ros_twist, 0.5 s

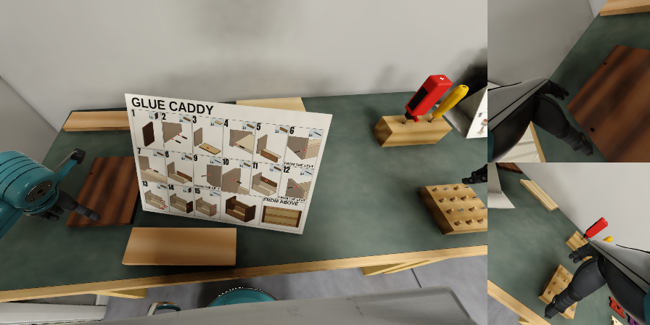R 271 -506 954, 0 0 -100, 100 0 0, 96, tips 15 -12 123, 21 106 124, 4 106 125. L 368 384 851, -4 -18 -98, -23 -96 19, 96, tips 16 12 123, 21 -105 124, 4 -107 125. Base. Head -5 55. Camera 143 -6 1343, 57 -5 -82, -9 -100 0

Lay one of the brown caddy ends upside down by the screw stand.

right_twist: {linear: {x: 0.000, y: 0.000, z: 0.000}, angular: {x: 0.00, y: 0.00, z: 0.00}}
right_gripper: {position: 0.096}
right_thumb: {thumb_x: 0.000, thumb_y: 0.000, thumb_z: 0.000}
right_index: {index_x: 0.000, index_y: 0.000, index_z: 0.000}
right_middle: {middle_x: 0.000, middle_y: 0.000, middle_z: 0.000}
left_twist: {linear: {x: 0.061, y: -0.021, z: 0.011}, angular: {x: 0.00, y: 0.01, z: -0.58}}
left_gripper: {position: 0.096}
left_thumb: {thumb_x: 0.000, thumb_y: 0.000, thumb_z: 0.000}
left_index: {index_x: 0.000, index_y: 0.000, index_z: 0.000}
left_middle: {middle_x: 0.000, middle_y: 0.000, middle_z: 0.000}
cmd_vel: {linear: {x: 0.000, y: 0.000}, angular: {z: 0.000}}
head: {pan: 0.00, tilt: 0.00}
